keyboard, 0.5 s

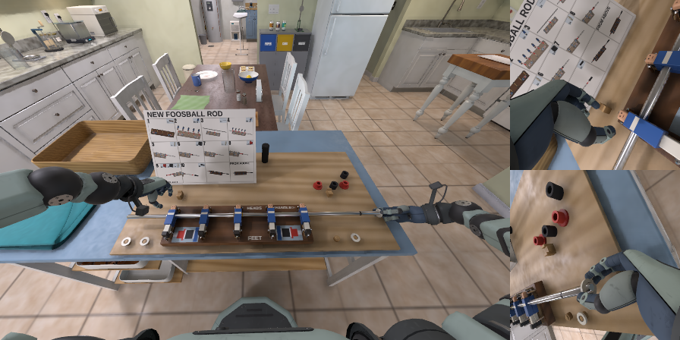R 431 531 291, -100 3 -3, 1 89 45, 21, tips 12 21 104, 20 54 105, 6 56 105, -8 36 47. L -295 474 307, 0 100 -1, -32 -1 -95, 22, tips 13 -15 104, 13 -63 105, 5 -36 62, -9 -34 55. Base. Camera 1412, 0 73 68, 100 0 0

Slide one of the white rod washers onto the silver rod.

R> a10 x14 thumb 0 -6 2 index 1 3 1 middle 0 4 1
